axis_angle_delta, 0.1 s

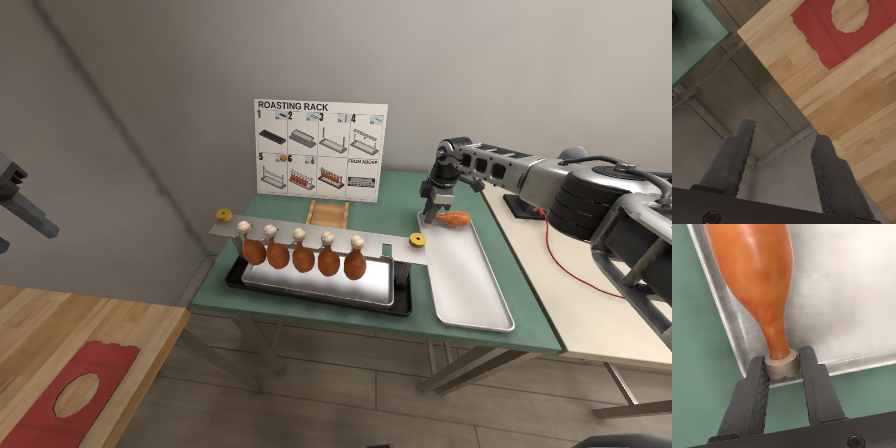R 588 -316 32, 1 0 -100, -98 19 -1, 25. L 367 437 252, 0 0 -100, -46 89 0, 45. Base. Head -4 46. Camera 120 -6 500, 69 -5 -72, -7 -100 0

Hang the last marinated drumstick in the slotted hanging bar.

right position: 0.0 -0.2 1.7; gripper: 2.3
left position: 0.0 0.0 0.0
base: 0.0 0.0 0.0
head: 0.1 -0.2
